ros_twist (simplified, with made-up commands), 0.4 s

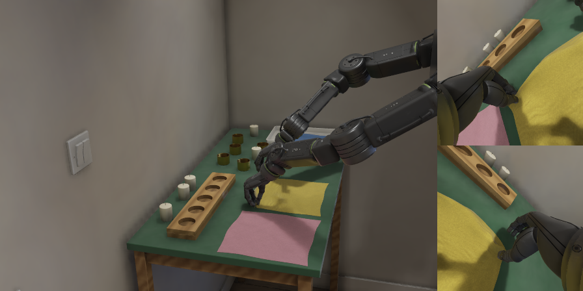R 641 -87 37, 1 0 -100, 100 -1 1, 43, tips 12 12 105, 18 67 105, 3 67 105, -11 68 102, -23 70 92. L 638 110 14, 1 0 -100, -100 1 -1, 0, tips 12 -31 106, 18 -42 105, 3 -41 107, -11 -38 102, -23 -40 92. Base. Camera 262 1504 749, 31 -88 -35, -95 -32 -5

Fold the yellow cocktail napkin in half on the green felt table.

right_twist: {linear: {x: -0.004, y: 0.007, z: -0.052}, angular: {x: -0.01, y: -0.02, z: 0.00}}
right_gripper: {position: 0.043}
right_thumb: {thumb_x: 0.000, thumb_y: 0.000, thumb_z: 0.000}
right_index: {index_x: 0.000, index_y: 0.000, index_z: 0.000}
right_middle: {middle_x: 0.000, middle_y: 0.000, middle_z: 0.000}
right_ring: {ring_x: 0.000, ring_y: 0.000, ring_z: 0.000}
right_little: {little_x: 0.000, little_y: 0.000, little_z: 0.000}
left_twist: {linear: {x: 0.000, y: 0.000, z: 0.000}, angular: {x: 0.00, y: 0.00, z: 0.00}}
left_gripper: {position: 0.000}
left_thumb: {thumb_x: 0.000, thumb_y: 0.000, thumb_z: 0.000}
left_index: {index_x: 0.000, index_y: 0.000, index_z: 0.000}
left_middle: {middle_x: 0.000, middle_y: 0.000, middle_z: 0.000}
left_ring: {ring_x: 0.000, ring_y: 0.000, ring_z: 0.000}
left_little: {little_x: 0.000, little_y: 0.000, little_z: 0.000}
cmd_vel: {linear: {x: 0.000, y: 0.000}, angular: {z: 0.000}}
